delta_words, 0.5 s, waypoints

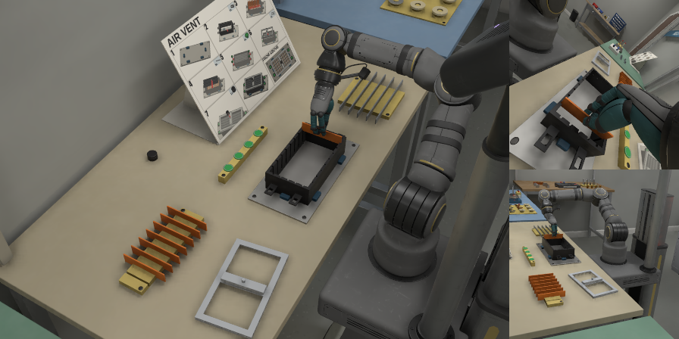R 147 982 1100, 5 100 -8, -53 -4 -85, 0, tips 13 32 104, 20 44 106, 6 44 106. Base. Camera 1922, -1 71 70, 100 2 0

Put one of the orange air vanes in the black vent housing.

R left 1 down 12 tipaway 4 ccw 1 tipright 3t500504499i500498499m500497499
